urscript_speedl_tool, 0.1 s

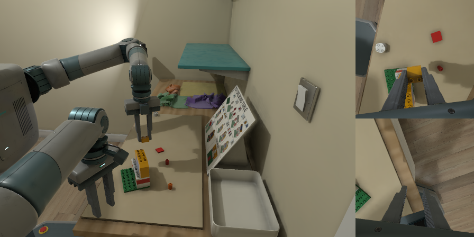R -197 486 440, 0 100 0, -55 0 -83, 36. L -129 463 775, 1 100 0, 93 -1 36, 31. Base. Camera 1384, 1 44 90, 100 -2 0

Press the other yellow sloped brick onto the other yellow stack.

speedl(in_tool([0.000, 0.000, 0.000, 0.00, 0.00, 0.00]), a=5) # right
rq_move(184) # right
speedl(in_tool([-0.040, -0.037, 0.056, 0.04, 0.00, 0.06]), a=5) # left
rq_move(214) # left
set_base([0.000, 0.000, 0.00])
